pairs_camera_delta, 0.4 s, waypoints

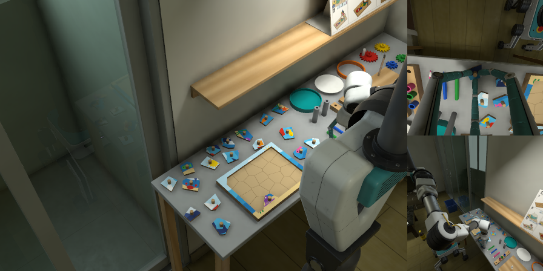R 478 50 1615, 3 68 73, -97 21 -15, 18, tips 0 -15 199, 13 8 199, -13 8 199. Base. Camera 1262, -4 -68 -73

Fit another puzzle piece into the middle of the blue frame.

position x=+0 y=+5 z=+5 rotation rx=+0.1 ry=+0.2 rz=+0.2 grip=-18 thumb thumb_x=+0 thumb_y=+6 thumb_z=+0 index index_x=-6 index_y=-3 index_z=+0 middle middle_x=+6 middle_y=-3 middle_z=+0 | base forward=+0 left=+0 turn_left=+0.0
